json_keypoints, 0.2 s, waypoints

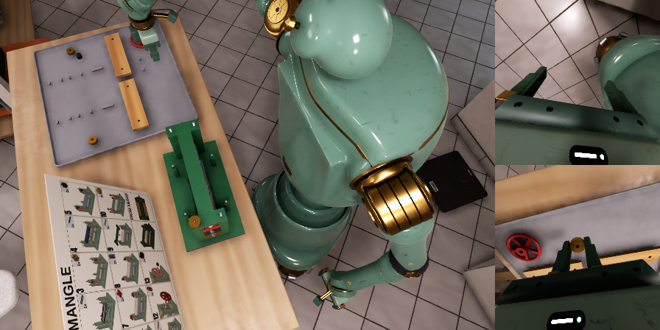R 406 -486 941, 0 0 -100, -3 100 0, 25. L 75 343 423, 1 1 -100, 0 -100 -1, 110. Base. Camera 402 331 1765, -15 -39 -91, -94 35 1
{"right": {"points": [406.1, -486.3, 1061.2, 407.1, -508.6, 941.1, 405.7, -463.5, 941.3]}, "left": {"points": [73.8, 342.9, 543.1, 74.9, 278.5, 422.8, 74.9, 408.5, 423.5]}, "base": [0.0, 0.0, 0.000]}

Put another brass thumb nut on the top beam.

{"right": {"points": [405.8, -482.4, 1065.4, 406.5, -492.2, 945.4, 405.8, -472.2, 945.5]}, "left": {"points": [73.7, 342.8, 543.1, 74.8, 278.5, 422.8, 74.9, 408.5, 423.5]}}
